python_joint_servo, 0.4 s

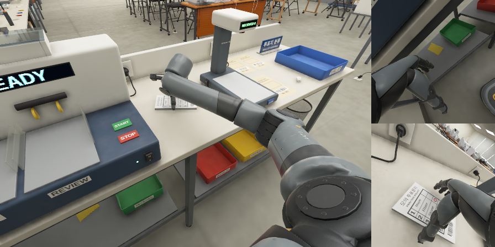R joints 45 53 -38 82 36 -74 63, 718 -358 827, 4 5 -100, 86 -51 1, 96, tips 17 -22 117, 30 115 118, 6 116 120, -19 116 116. L joints -27 7 -5 144 8 -93 -2, 332 280 710, -23 2 -97, -97 8 23, 96, tips 17 13 122, 29 -106 123, 6 -107 125, -18 -107 121. Torso joints 521. Head -32 42. Camera 121 -45 1283, 63 -39 -67, -53 -85 0
right.servo_j([0.792, 0.921, -0.659, 1.430, 0.630, -1.283, 1.093])
right.gripper.move(0.096)
right.move_thumb(0.017, -0.022, 0.117)
right.move_index(0.030, 0.115, 0.118)
right.move_middle(0.006, 0.116, 0.120)
right.move_ring(-0.019, 0.116, 0.116)
left.servo_j([-0.478, 0.130, -0.082, 2.512, 0.134, -1.629, -0.026])
left.gripper.move(0.096)
left.move_thumb(0.017, 0.013, 0.122)
left.move_index(0.029, -0.106, 0.123)
left.move_middle(0.006, -0.107, 0.125)
left.move_ring(-0.018, -0.107, 0.121)
torso.move(0.521)
head.move(-0.559, 0.732)

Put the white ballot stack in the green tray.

right.servo_j([0.771, 0.901, -0.672, 1.408, 0.606, -1.248, 1.104])
right.move_middle(0.006, 0.116, 0.119)
left.servo_j([-0.476, 0.130, -0.083, 2.510, 0.133, -1.630, -0.026])
head.move(-0.562, 0.730)
